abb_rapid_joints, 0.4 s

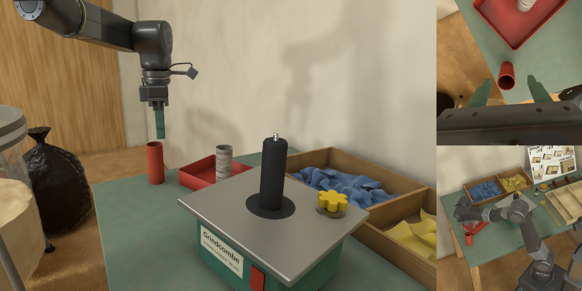R joints -21 31 69 0 80 -115, 576 124 154, 0 0 -100, -70 -72 0, 67. Torso joints 337. Camera 84 -404 377, 77 54 -35, 58 -82 1
MoveAbsJ [-20.6,31.3,68.9,-0.2,79.9,-115.2], vmax, fine, tool0;
g_MoveTo 67.3;
Set_torso [337.4];

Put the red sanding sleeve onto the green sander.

MoveAbsJ [-22.8,31.6,71.1,0.0,77.4,-113.1], vmax, fine, tool0;
